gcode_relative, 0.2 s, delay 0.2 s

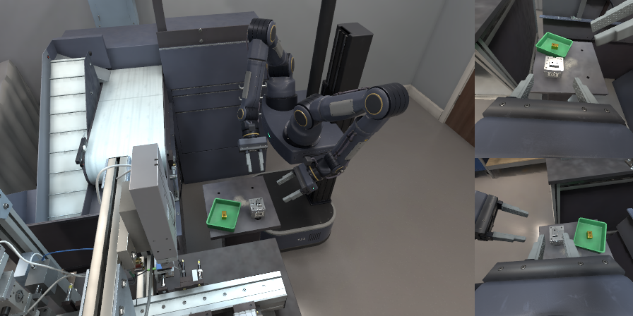R 299 292 829, 4 80 -60, 100 -4 0, 36. L 208 377 775, 83 -3 -56, -4 -100 0, 80. Camera 527 1110 1660, -14 -73 -67, -98 20 -1

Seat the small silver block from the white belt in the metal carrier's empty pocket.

M2
